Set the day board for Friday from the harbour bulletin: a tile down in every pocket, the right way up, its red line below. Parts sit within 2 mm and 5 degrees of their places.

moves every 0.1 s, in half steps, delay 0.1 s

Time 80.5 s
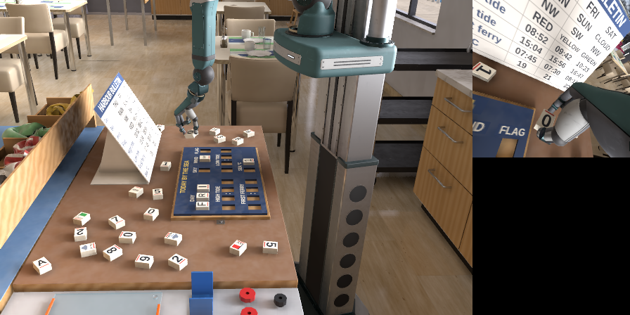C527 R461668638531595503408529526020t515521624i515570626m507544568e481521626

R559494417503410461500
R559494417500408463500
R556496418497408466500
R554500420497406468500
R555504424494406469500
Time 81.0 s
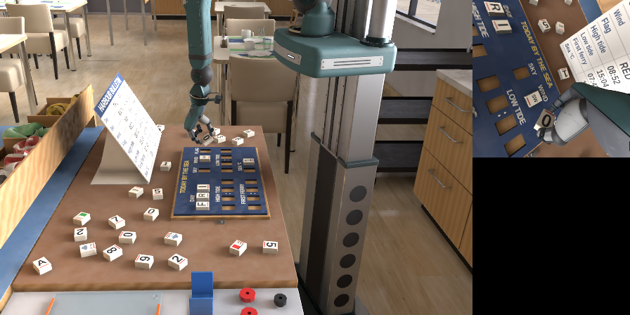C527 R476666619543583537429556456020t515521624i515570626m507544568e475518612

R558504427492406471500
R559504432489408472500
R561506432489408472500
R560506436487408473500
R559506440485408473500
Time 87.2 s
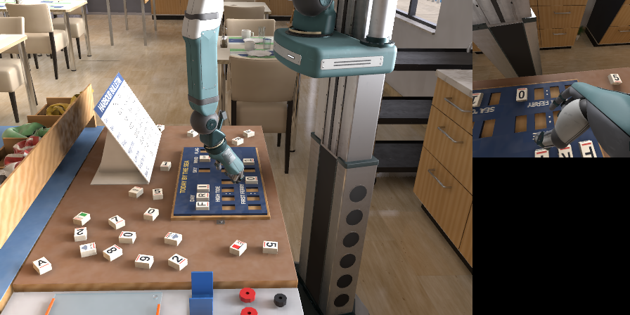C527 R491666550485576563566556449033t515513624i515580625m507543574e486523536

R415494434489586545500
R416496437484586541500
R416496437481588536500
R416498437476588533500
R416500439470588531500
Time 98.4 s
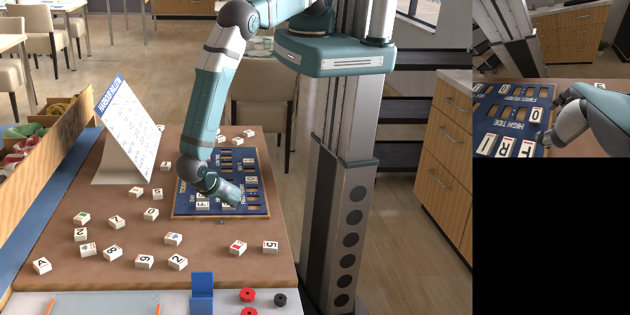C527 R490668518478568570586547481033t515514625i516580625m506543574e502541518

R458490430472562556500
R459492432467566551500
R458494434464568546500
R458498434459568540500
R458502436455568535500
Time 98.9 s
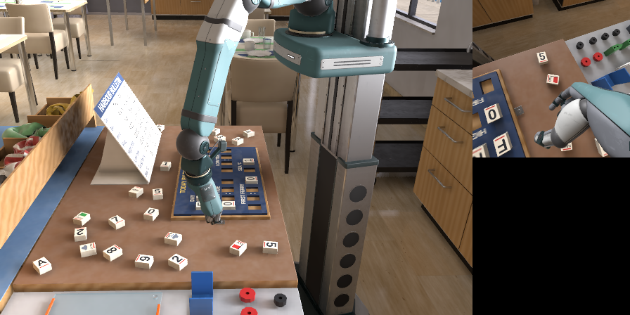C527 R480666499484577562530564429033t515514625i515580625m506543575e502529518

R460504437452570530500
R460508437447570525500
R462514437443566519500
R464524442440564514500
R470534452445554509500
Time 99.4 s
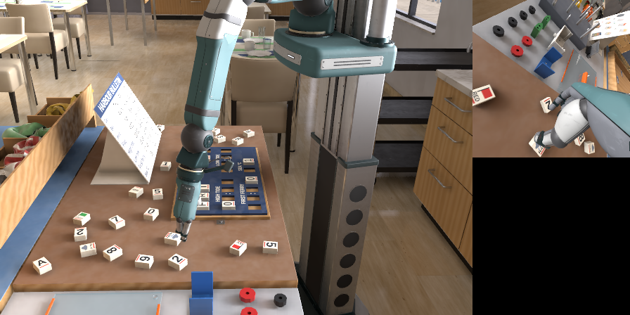C527 R470668480494596529466525410033t515514624i515580625m506543575e500530519

R477544464457538506500
R488540478474520503500
R496522493489508501500
R500508500496502501500
hold
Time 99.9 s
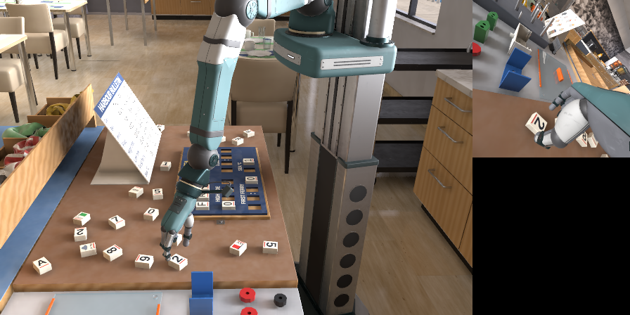C527 R466676473495600504444501417033t515514624i515580625m506543575e500540519

hold
hold
R499516502t500506500i500495500
R499532504
R499536504500500500500t500501500i500499500
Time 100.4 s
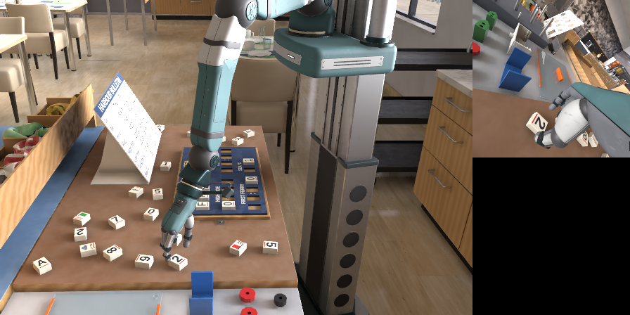C527 R466677473495600504444500417031t515514625i515579625m506543575e500541519

R499528502t500504499i500496499m500500499
R502516501t500499500i499500500m501500500
R500506500t500504500i500496500m500500499
Rt500504500i500496500m500500497
Rt499500500i500501500m499500500
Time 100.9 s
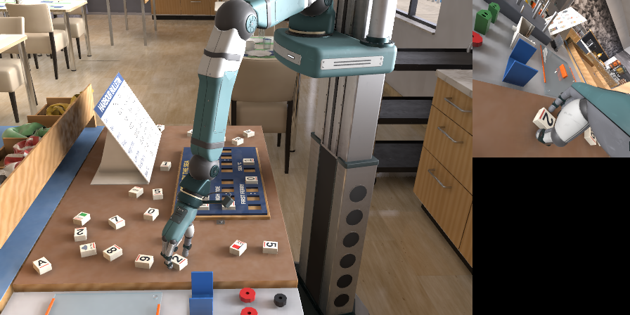C527 R466683473495600504444500417024t515520624i515574625m506543574e500547520

Rt500505500i500496500m500500501
Rt500503500i500496500
Rt500504499m500500499
Rt500504500i500497500m500500501
Ri500496500
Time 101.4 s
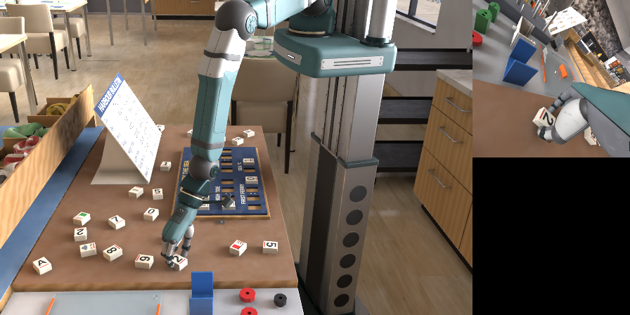C527 R466683473495600504444500417015t515526624i515568625m506543574e500547520

hold
Rt500501500i500499500
Rt500503499i500497499m500500497
R500500500501498502500
R502500501507482512500t500505499i500495499m500500497
R504500499512464522500m500500497
R507500498515452533500m500500497
R509500498515446542500m500500497
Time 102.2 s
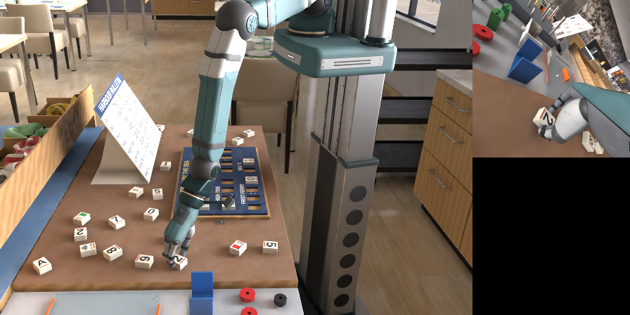C527 R466683473483598508458500409014t515526624i515568625m506543570e501547519

R510502501512444547500m500501498
R508504502509448550500
R508504502503458549500
R508504502501468542500
R505504504499482525500
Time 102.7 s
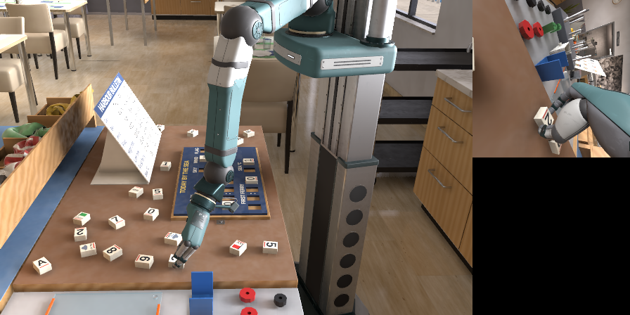C527 R466683473442582498502500400014t515526624i515568625m506544568e504552517

R501502502499494510500
hold
R500500500500500500500
Rt500503499i500496499
Rt500501500i500499500
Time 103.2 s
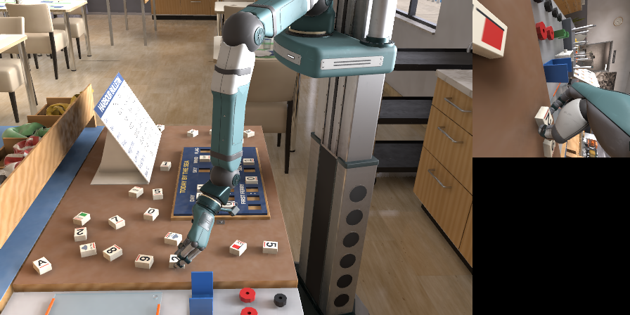C527 R467683473436577495508500400014t515527624i515567625m506544568e504554517

Rt500499500i500501500
R498496499t500497500i500504500
R498492499t500495500i500505500
R500480500t500489500i500511500m500500502
R499468502499504498500t500491500i500508500m500499504
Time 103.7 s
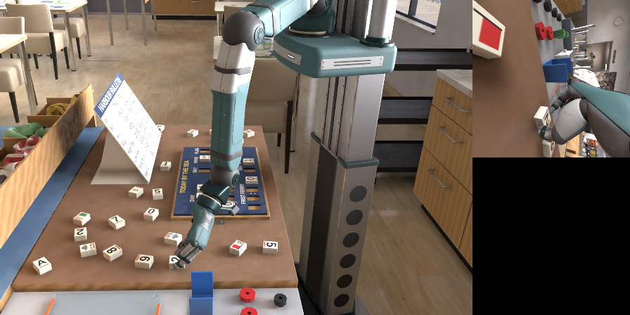C527 R466683473436577495507500400019t515523624i515571625m506544568e504553517

R497458503488520482500m500499505
R495454503475538464500m500500504
R493460504465554448500m500500503
R492472506460562443500
R491482508457566440500
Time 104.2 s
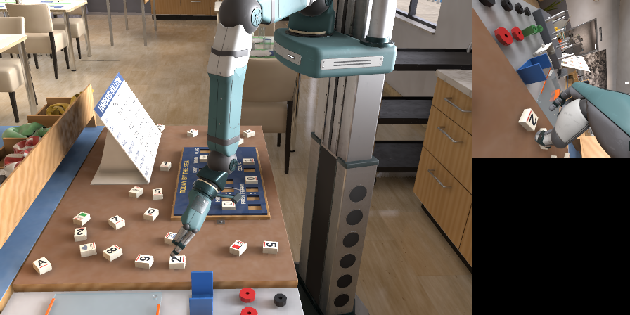C527 R467672474459591494475483405031t515515624i515579625m506543574e501541518

R493488510455568439500
R493494510454568441500
R494500513454566441500
R496508513454566443500
R496516513455564446500
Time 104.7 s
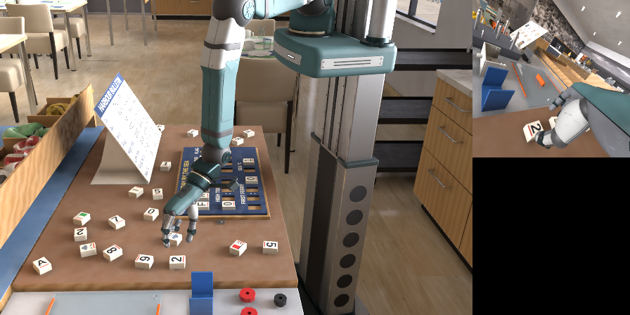C527 R467671475500594467417481448031t515514624i515579625m506543574e498541521

R497526512463552454500
R498530508474538468500
R499520504486520484500
hold
R499500502
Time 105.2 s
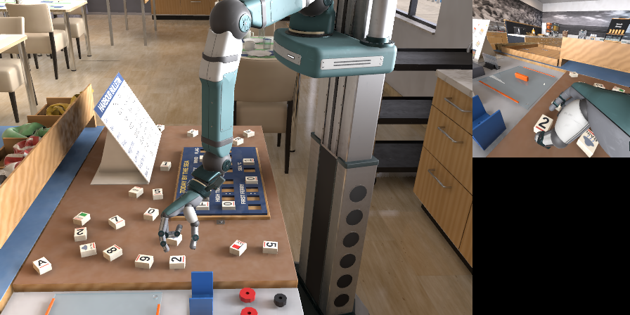C527 R467676476511581443402500482031t515514624i515579625m506543574e497547522

hold
hold
hold
R494518492
R490534485
R491538487
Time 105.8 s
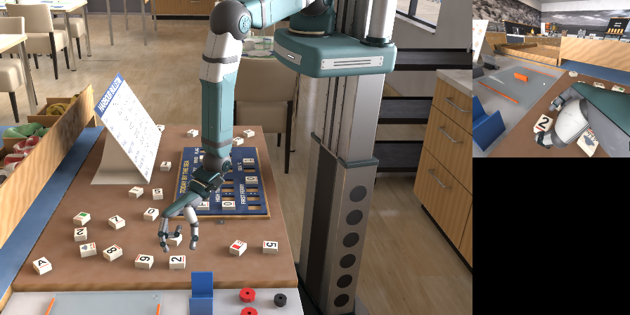C527 R466678475510581443402500482031t515514624i515579625m506543574e497552523

R497528495
R501516502
R501506502500500500500
hold
hold
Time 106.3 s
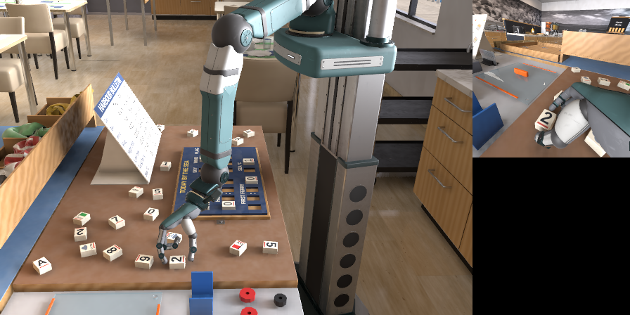C527 R466683474511581443402500482031t515514624i515579625m506543574e498556523

Rt500512500i500488500
hold
Rt500512500i500489500
Rt501501499i501498499m500500499
Rt501502499i501496499m500500497
hold
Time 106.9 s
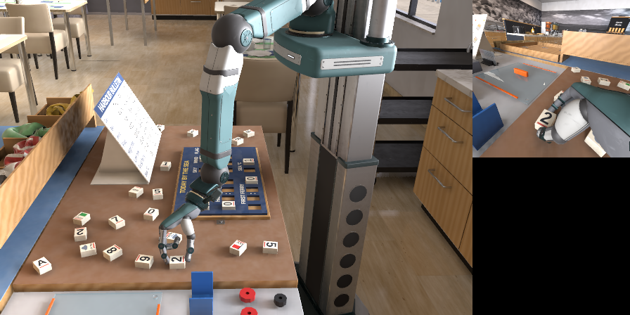C527 R466683474511581443402500482021t515521625i515572626m506543574e498556523

R499498498512492503500t500506499i500494499m500500497
R497498495529476508500m500500497
R498496491543458516500
R499496489552444521500
R501496490551436527500m500501498
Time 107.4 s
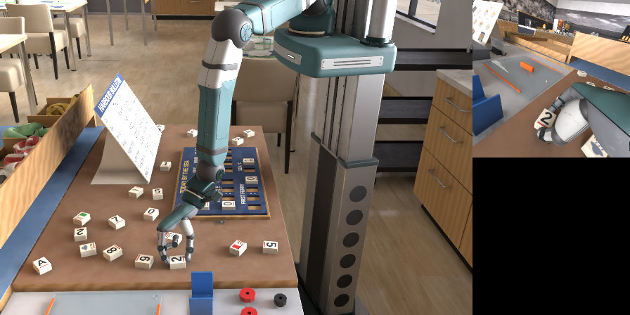C527 R465683474513593465408499461020t515521624i515571625m506543569e498550522

R503496490546432530500
R504498493537434531500
R504498493529442531500
R505492497519458522500
R502478499509480511500
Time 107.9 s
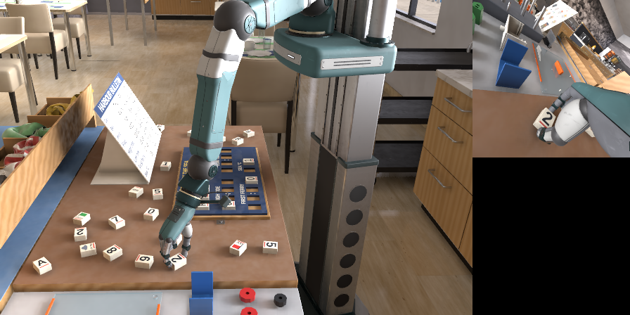C527 R465683473495600503443500418021t515521624i515571625m506544567e500547520

R504460514501496502500
R509446540501506498500
R519446572501510496500
R528456597502514494500
R536470614502516494500
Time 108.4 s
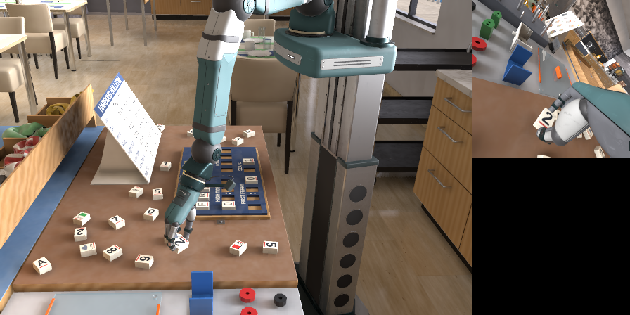C527 R468672483494600505443501418021t515521624i515571625m506544567e497531522

R538478623502520494500
R537484627502522494500
R535488626502522492500
R530492627502524492500
R528496629502528494500
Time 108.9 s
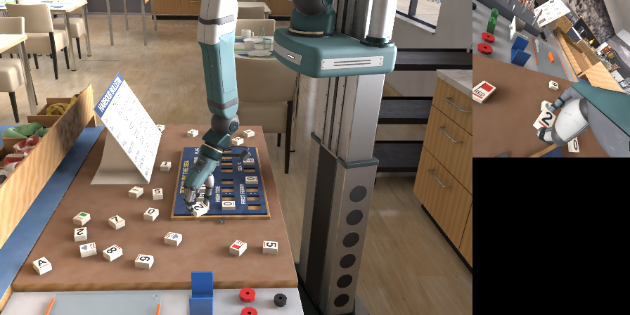C527 R479667515500600507429505429021t515521624i515571625m506544567e490525531

R528500629502530494500
R530504627502532494500
R533508626502536494500
R533510626500540494500
R533520626499542496500
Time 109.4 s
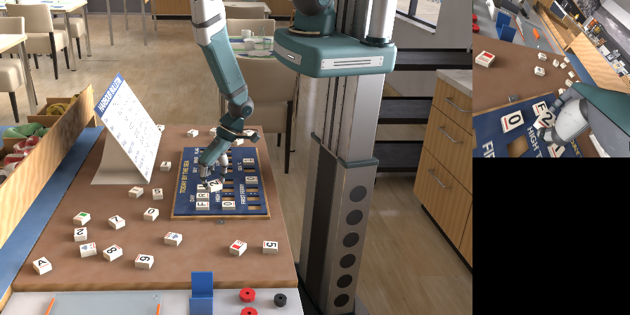C527 R488667547508600505412509453021t515521624i515571625m506544567e477531549

R532532628499546496500
R525538609501544496500
R517540578501532496500
R508532544501518498500
R503516520
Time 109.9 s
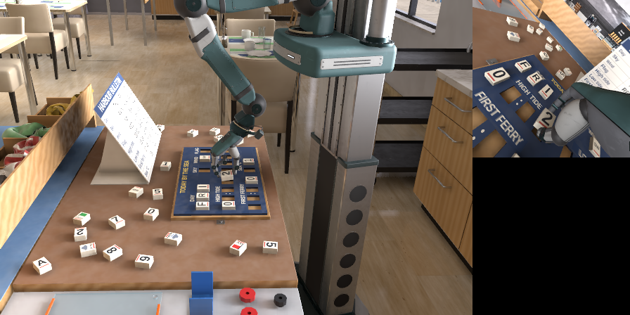C527 R494675571512599501402512484021t515521624i515571625m506544567e470544570

hold
hold
R498500501500500500500
hold
hold
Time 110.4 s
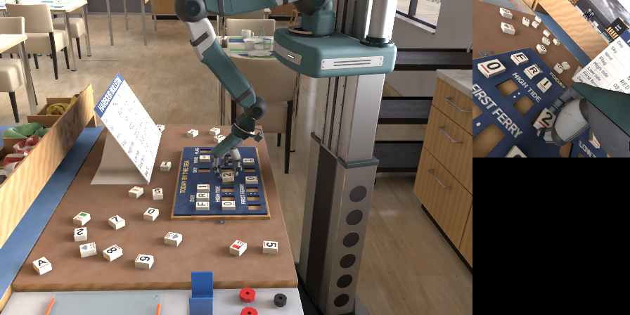C527 R495677573512599501402512487021t515521624i515571625m506544567e469546574

hold
R500502500499502502500t500506499i501494499
R500504500497504503500
R500508500m500500499
R500508500
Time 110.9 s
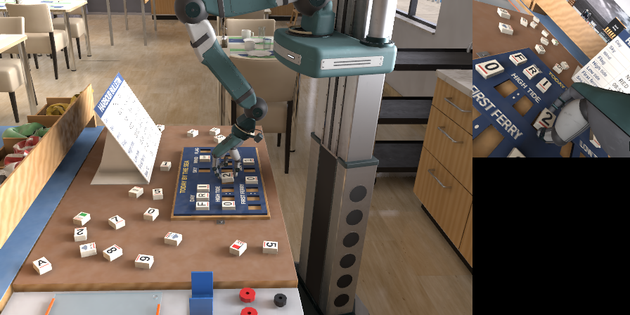C527 R495678573511599500401511489021t515522624i515571625m506544567e470548574

R497506497
R494504492498500501500
R498506493497500510500
R502508499497500518500
R506508502497500518500
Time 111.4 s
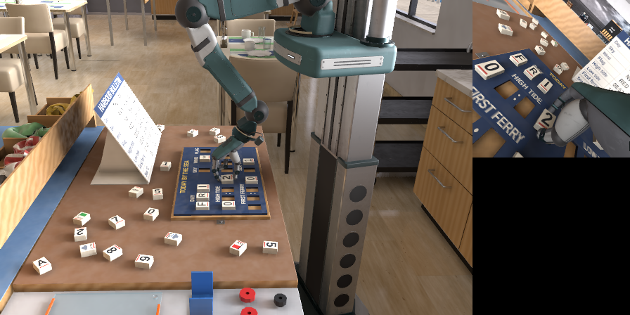C527 R494679572505600498401505489021t514520624i515569625m506544566e470552573

R506508502499500512500
R504504501500498506500
hold
hold
Rt501505500i501496500
Rt500502500i500499500
